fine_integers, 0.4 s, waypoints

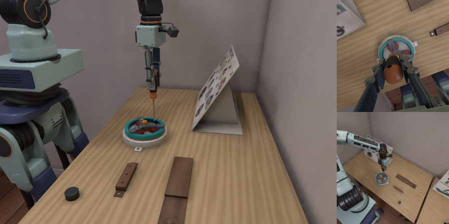R 403 64 217, 0 0 -100, -17 -99 0, 31. Base. Camera 600 -701 466, -17 89 -42, 98 19 -1
40319,6357,21660,-31297,2685,-63,3136,0,0,0

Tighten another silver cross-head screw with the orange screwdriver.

40351,6454,22153,-31424,-453,80,2013,-5,8,0
